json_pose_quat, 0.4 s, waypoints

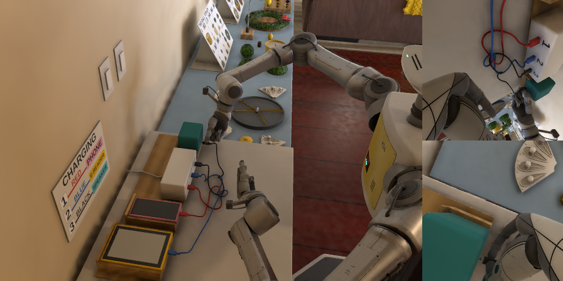R 667 -242 844, 29 78 -55, -1 -57 -82, 0, tips 18 42 122, 22 62 123, 7 49 67, -11 47 60. L 514 -16 945, 27 -90 35, -10 33 94, 16, tips 15 -28 134, 16 -74 136, 7 -47 80, -11 -44 71. Base. Camera 461 921 1805, 12 -77 -63, -98 -17 2
{"right": {"position": [0.667, -0.242, 0.844], "rotation": [0.456, -0.878, 0.071, -0.126], "gripper": 0.000, "thumb": [0.018, 0.042, 0.122], "index": [0.022, 0.062, 0.123], "middle": [0.007, 0.049, 0.067], "ring": [-0.011, 0.047, 0.060]}, "left": {"position": [0.514, -0.016, 0.945], "rotation": [0.811, 0.566, 0.085, 0.120], "gripper": 0.016, "thumb": [0.015, -0.028, 0.134], "index": [0.016, -0.074, 0.136], "middle": [0.007, -0.047, 0.080], "ring": [-0.011, -0.044, 0.071]}, "base": [0.000, 0.000, 0.000]}

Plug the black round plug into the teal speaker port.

{"right": {"position": [0.677, -0.241, 0.846], "rotation": [0.457, -0.878, 0.070, -0.127], "thumb": [0.022, 0.060, 0.113], "index": [0.022, 0.045, 0.114], "ring": [-0.011, 0.047, 0.059]}, "left": {"rotation": [0.811, 0.567, 0.084, 0.121], "thumb": [0.015, -0.029, 0.134], "index": [0.016, -0.074, 0.135]}}
